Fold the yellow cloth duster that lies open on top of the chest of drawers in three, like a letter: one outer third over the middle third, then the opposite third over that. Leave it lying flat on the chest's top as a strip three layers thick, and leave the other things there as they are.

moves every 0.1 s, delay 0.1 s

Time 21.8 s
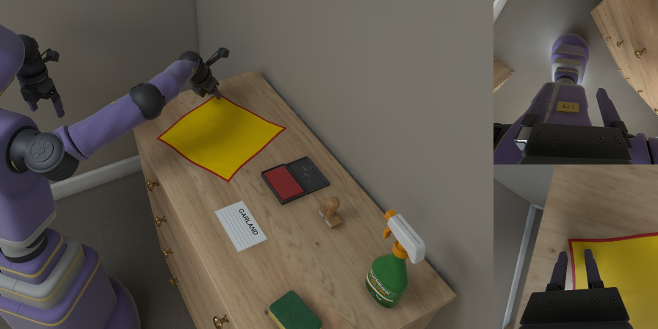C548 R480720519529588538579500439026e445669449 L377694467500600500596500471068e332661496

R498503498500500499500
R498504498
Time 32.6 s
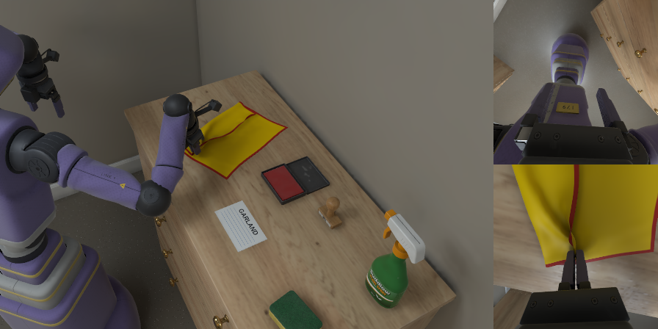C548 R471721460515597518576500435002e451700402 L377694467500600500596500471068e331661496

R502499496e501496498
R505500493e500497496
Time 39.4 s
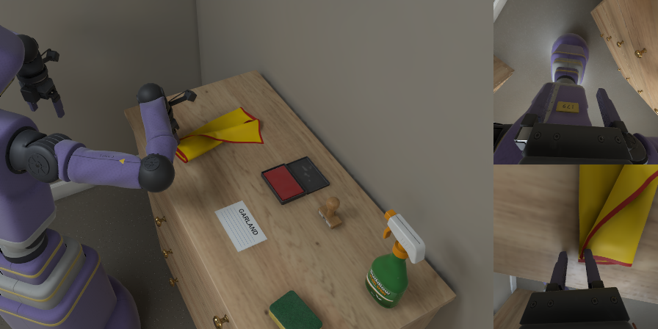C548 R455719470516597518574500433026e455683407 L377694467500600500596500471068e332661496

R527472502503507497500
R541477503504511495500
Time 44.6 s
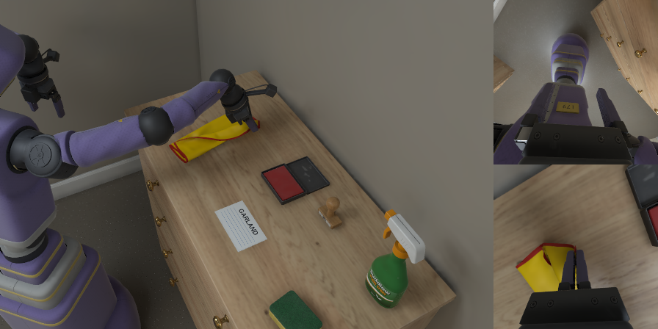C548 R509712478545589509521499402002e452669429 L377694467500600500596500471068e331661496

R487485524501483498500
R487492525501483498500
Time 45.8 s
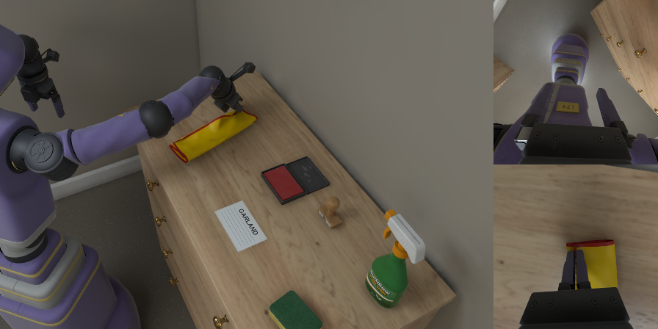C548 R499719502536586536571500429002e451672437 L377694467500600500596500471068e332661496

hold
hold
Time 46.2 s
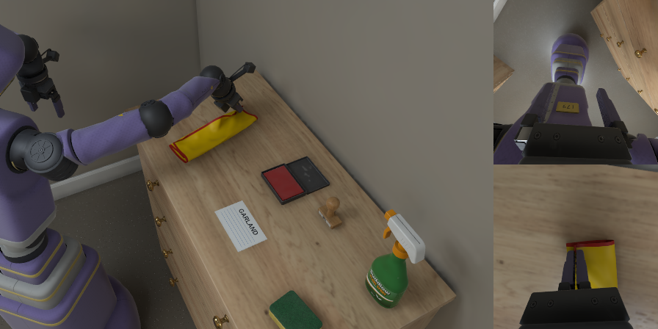C548 R499719502536586536571500429008e451672438 L377694467500600500596500471068e332661496

R491500505
R488501507
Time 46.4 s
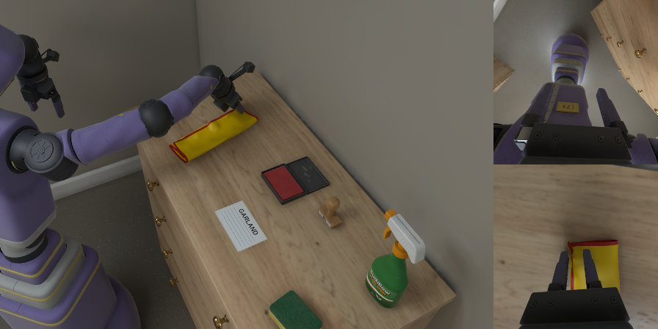C548 R498719504536586536571500429026e451672438 L377694467500600500596500471068e332661496

R487503508501500500500
R488503508
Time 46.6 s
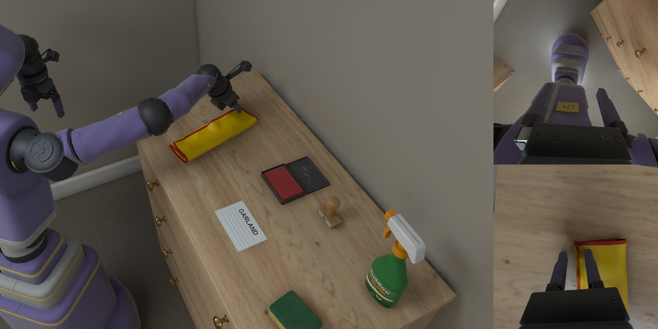C548 R495720506536586536571500429026e450672439 L377694467500600500596500471068e332661496

R491501505
R495497501
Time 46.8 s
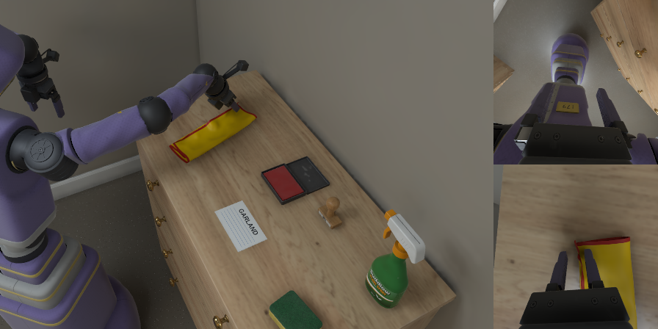C548 R494721508536586536571500429026e450672440 L377694467500600500596500471068e332661496

R497484499
R496471496
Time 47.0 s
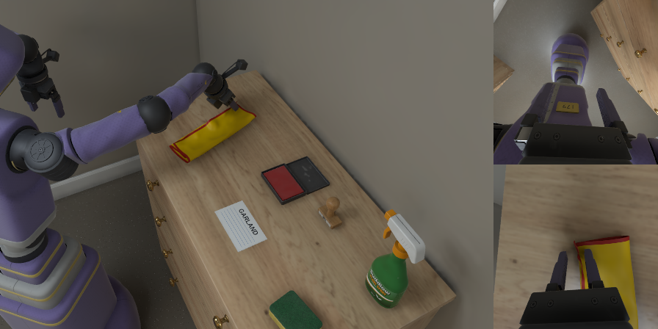C548 R494718508536586536571500429026e450671440 L377694467500600500596500471068e332661496

R485466487498500502500
R474467477496500504500
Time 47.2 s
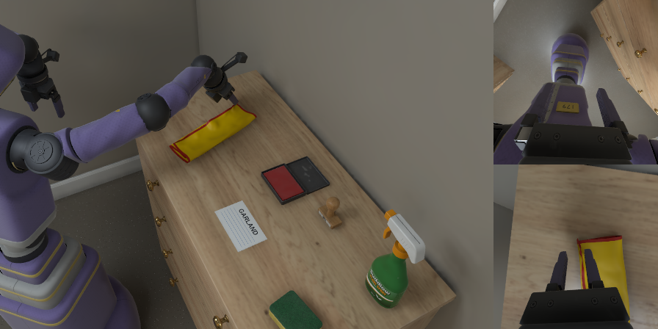C548 R491711506535587536571500429026e450667437 L377694467500600500596500471068e332661496

R469471471496500504500
R467474469496500504500
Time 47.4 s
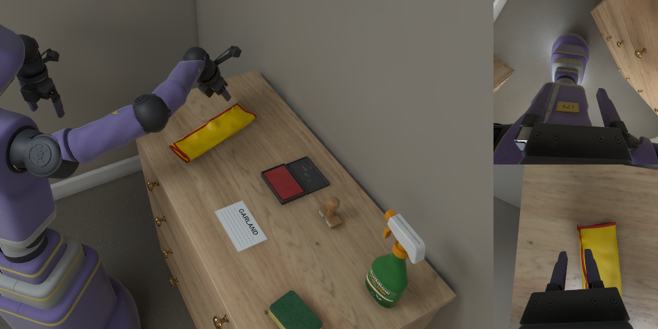C548 R485704500533588533571500430026e451664430 L377694467500600500596500471068e332661496

R466477469496500504500
R466479470496500503500
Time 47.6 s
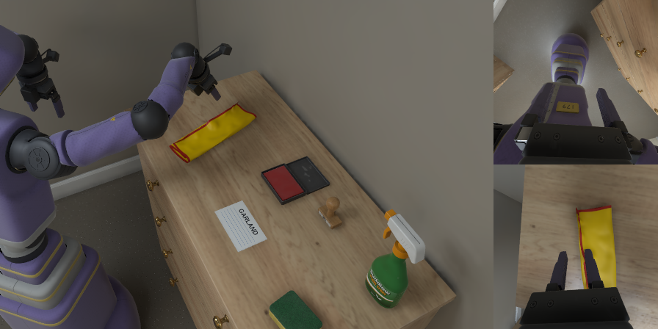C548 R478699493530590531571501430026e451663423 L377694467500600500596500471068e332661496

R469482472496500503500
R472484475497500503500
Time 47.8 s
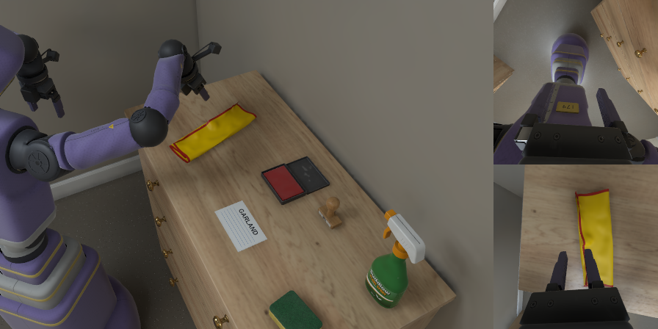C548 R471695487529591529571500430026e452663418 L377694467500600500596500471068e332661496

R477487480498500502500
R483491484498500502500
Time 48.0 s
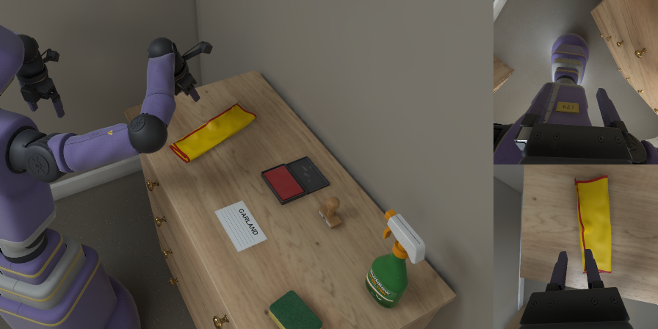C548 R466692483528592528571500430026e452664415 L377694467500600500596500471068e332661496

R490495491
hold
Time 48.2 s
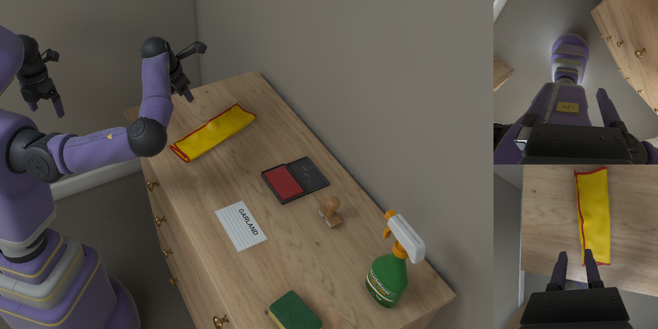C548 R464691481527592528571500430026e452664414 L377694467500600500596500471068e332661496

hold
hold
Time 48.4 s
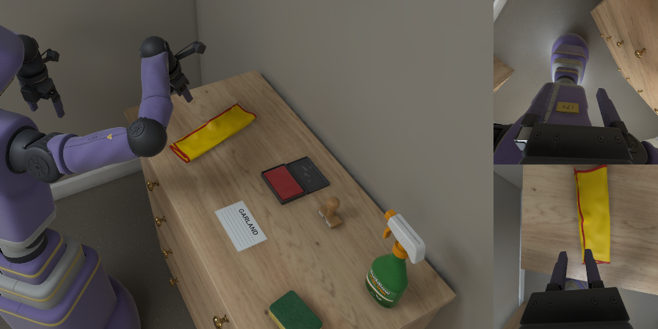C548 R464691481527592527571500430026e452664414 L377694467500600500596500471068e332661496

hold
hold
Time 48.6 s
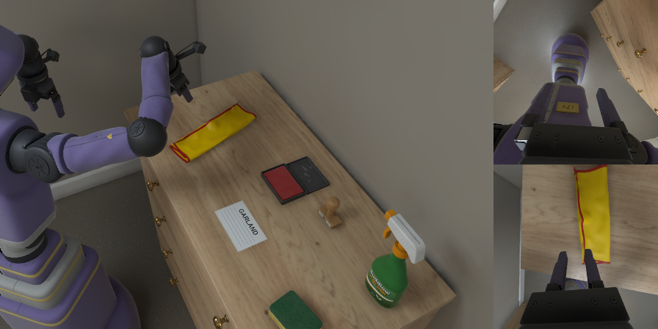C548 R464691481526593527571500430026e452664414 L377694467500600500596500471068e332661496

hold
R499499500
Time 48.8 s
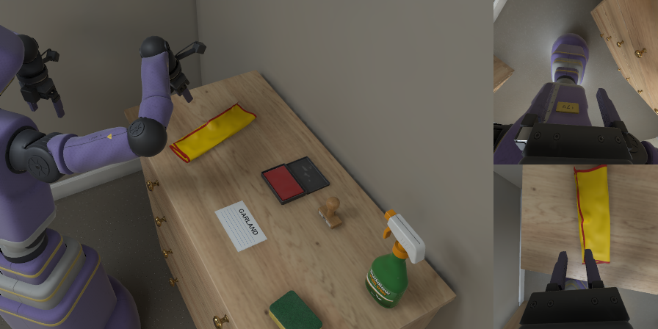C548 R464691481526593527571500430026e452664414 L377694467500600500596500471068e332661496

hold
hold
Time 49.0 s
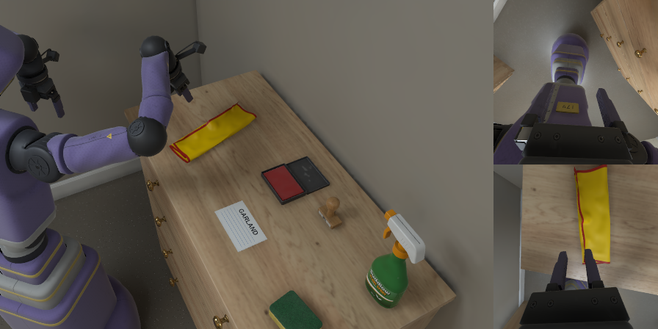C548 R464691481526593527571500430026e452663414 L377694467500600500596500471068e332661496

hold
hold
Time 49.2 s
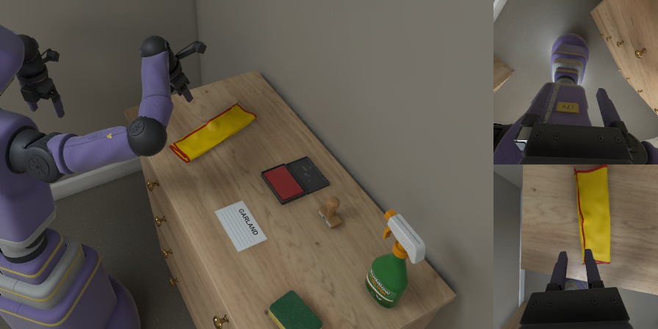C548 R464691481526593527571500430026e452664414 L377694467500600500596500471068e332661496

hold
hold
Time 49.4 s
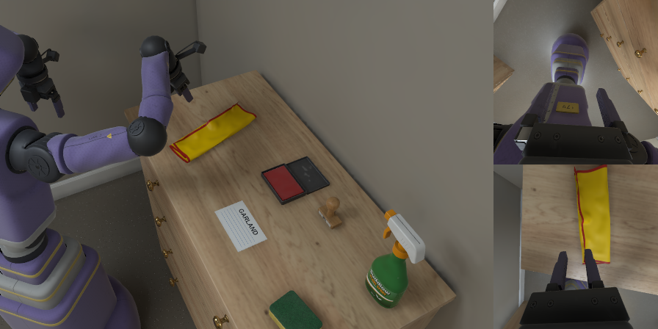C548 R464691481526593527571500430026e452664414 L377694467500600500596500471068e332661496

hold
hold
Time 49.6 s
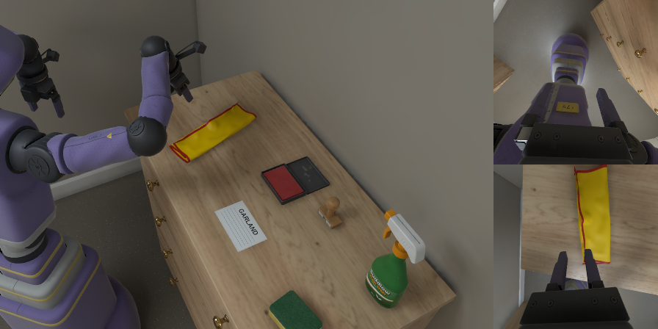C548 R464691481526593527571500430026e452664414 L377694467500600500596500471068e332661496

hold
hold
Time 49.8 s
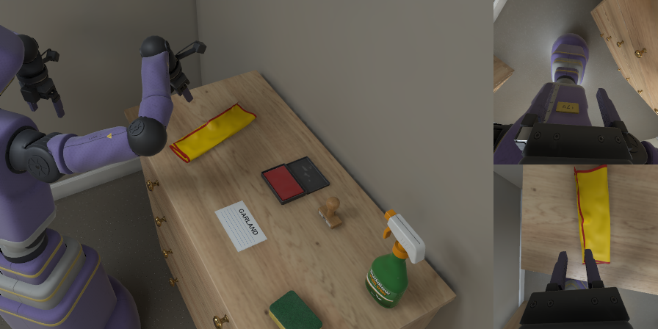C548 R464691481526593527571500430026e452664414 L377694467500600500596500471068e332661496

hold
hold
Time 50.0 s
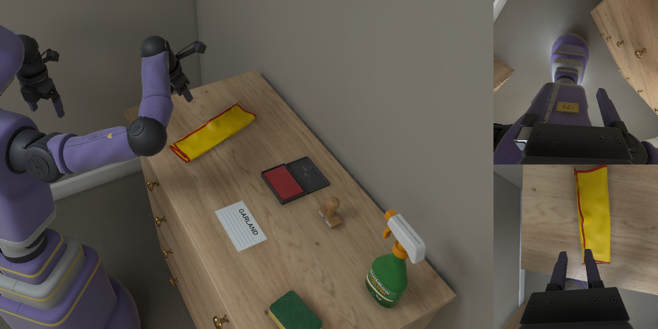C548 R464691481526593527571500430026e452664414 L377694467500600500596500471068e332661496

hold
hold
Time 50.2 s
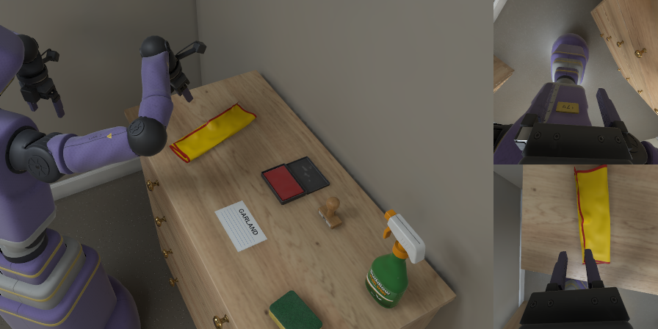C548 R464691481526593527571500430026e452664414 L377694467500600500596500471068e332661496

hold
hold
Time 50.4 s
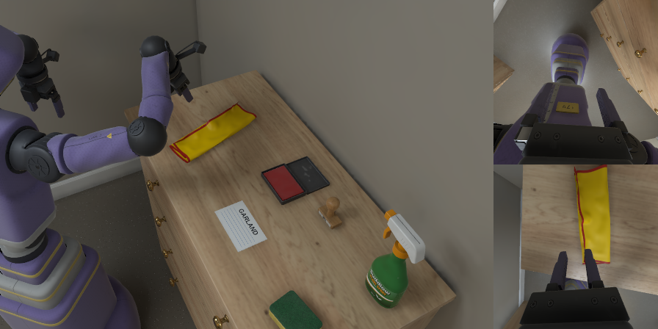C548 R464691481526593527571500430026e452664414 L377694467500600500596500471068e332661496

done
